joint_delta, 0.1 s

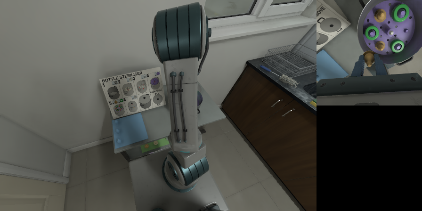R joints -10 21 -38 121 18 44 -11, 440 -153 221, 0 0 -100, -47 -88 0, 23. Torso joints 557. Base. Head -18 52. Camera -5 127 781, 58 -19 -79, -31 -95 0

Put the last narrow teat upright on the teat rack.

R578518499465508522429488 B500500500 E500500
